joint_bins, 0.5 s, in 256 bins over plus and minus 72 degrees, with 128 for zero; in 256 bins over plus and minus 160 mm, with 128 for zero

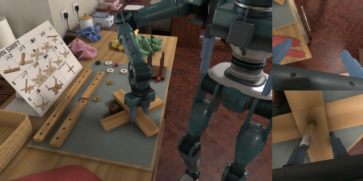R joints 62 52 -87 108 66 -79 -16, 400 -232 35, 0 -4 -100, -96 27 -1, 49. L joints 118 21 -95 72 -67 102 -127, 502 98 417, 0 0 -100, 0 100 0, 110. Torso joints 480. Base. Camera 890 199 645, -59 -54 -59, -67 74 0

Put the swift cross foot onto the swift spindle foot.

127 128 128 128 127 129 128 149 128 128 128 129 128 128 128 255 128 128 128 128
